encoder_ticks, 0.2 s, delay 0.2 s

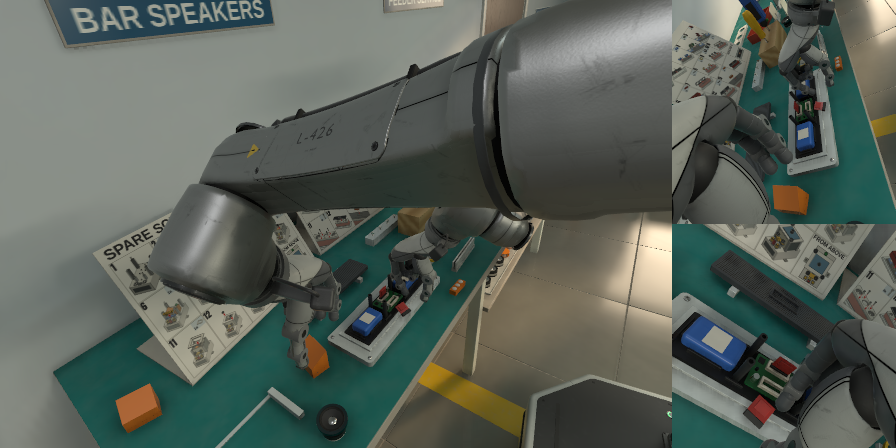R joints 65 -1 -79 88 32 -102 110, 533 204 75, -9 2 -100, 97 -23 -9, 16, tips 15 27 134, 17 71 136, 6 47 80, -10 44 72. L joints 84 89 -96 88 144 -63 -81, 566 486 218, 0 0 -100, -21 98 0, 66, tips 12 -10 134, 26 -92 135, 7 -92 135, -11 -44 71. Torso joints 704. Base. Camera 347 744 565, 48 -73 -49, -86 -49 -11
2791,2035,1147,3052,2414,891,3302,16,15,27,134,17,71,136,6,47,80,-10,44,72,3000,3066,959,3054,3684,1334,1131,66,12,-10,134,26,-92,135,7,-92,135,-11,-44,71,704,0,0,2048

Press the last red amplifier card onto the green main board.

2790,2036,1160,3038,2431,907,3283,11,15,31,134,16,69,135,6,48,80,-11,44,72,3000,3066,959,3054,3684,1334,1131,66,12,-10,134,26,-92,135,7,-92,135,-11,-44,71,704,0,0,2048
